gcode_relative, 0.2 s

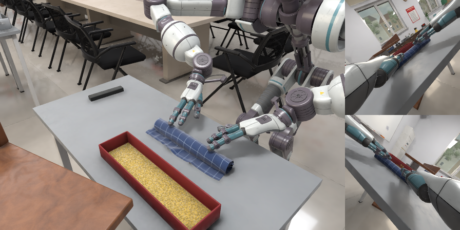R 704 -34 766, 34 14 -93, 86 35 37, 35, tips 73 128 92, 38 177 120, 6 189 126. L 702 206 765, 35 -14 -93, -86 35 -38, 35, tips 73 -128 92, 37 -178 119, 6 -189 126. Base. Camera 1303 581 1363, -54 -64 -55, -76 65 -2

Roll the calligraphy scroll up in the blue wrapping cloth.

T1 G91 G1 X-2.0 Y-0.9 Z-5.7 A0.0 B0.0 C0.0 S35.0
T2 G91 G1 X-1.4 Y0.1 Z-5.2 A0.0 B0.0 C0.0 S34.4
